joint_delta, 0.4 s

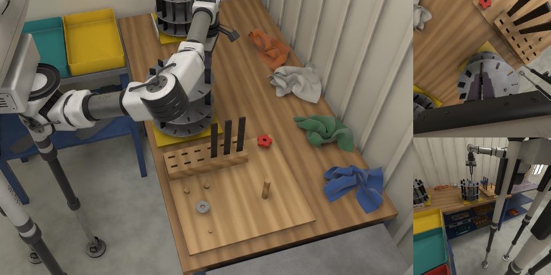R joints 23 110 -84 97 -70 93 93, 684 239 1098, 0 0 -100, -30 -95 0, 5. Torso joints 686. Base. Camera 615 -806 1987, 4 64 -77, 100 -7 0

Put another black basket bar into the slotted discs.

R502467461529464459512495
